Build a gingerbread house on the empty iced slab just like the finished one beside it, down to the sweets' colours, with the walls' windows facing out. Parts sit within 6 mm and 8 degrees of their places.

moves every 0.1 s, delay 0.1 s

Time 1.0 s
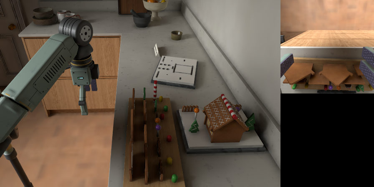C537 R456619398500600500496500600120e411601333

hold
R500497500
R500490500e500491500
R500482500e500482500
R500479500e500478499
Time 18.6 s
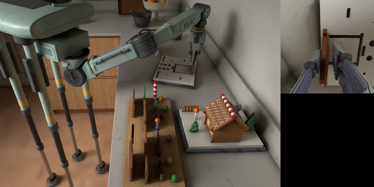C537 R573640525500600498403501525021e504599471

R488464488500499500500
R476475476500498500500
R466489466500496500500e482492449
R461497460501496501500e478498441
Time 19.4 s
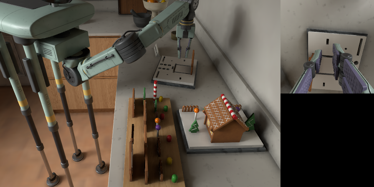C537 R551626504501600498401502517021e490592443

R460502461500496502500e467506459
R458503461500495502500e465507460
R458504462500495502500e463510462
R459504461501496501500e457507465
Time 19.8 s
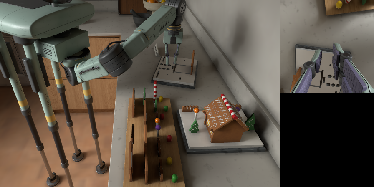C537 R535627487501600499401501511021e476595425

R459504460501496501500e454507468
R458505459500496501500e454512469
R459507461500495501500e457519472
R463512464500496502500e454514478
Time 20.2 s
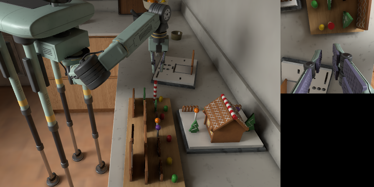C537 R518628471502600500400502505021e458599410

R468515468500496502500e453508484
R479518479e467507489
R490518489e485510492
R497512496
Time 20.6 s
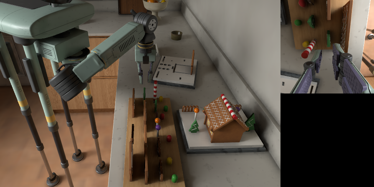C537 R505634458501600500400501500021e440604403

hold
R500500501
hold
hold
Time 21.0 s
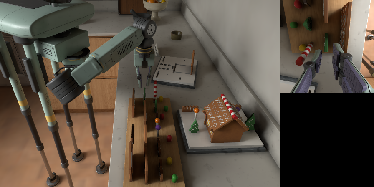C537 R504637457500600500400500500021e439606402

hold
R501516500501499500500
R501532501
R501535501
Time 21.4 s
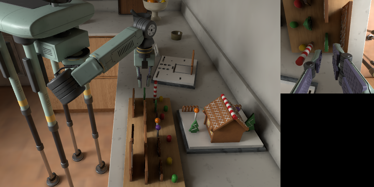C537 R504639457500600500400500499021e439607401

R500526501
R500517500
R500512500
hold
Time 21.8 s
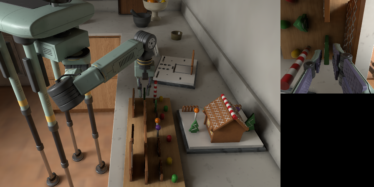C537 R505651457500600500400500499021e439612399

hold
R500500500
hold
R500500500500500500486
hold
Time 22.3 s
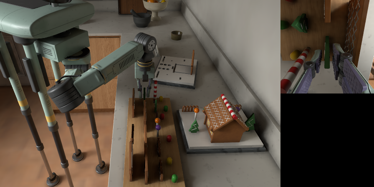C537 R505653457500600501400500499021e439613399

hold
hold
hold
hold
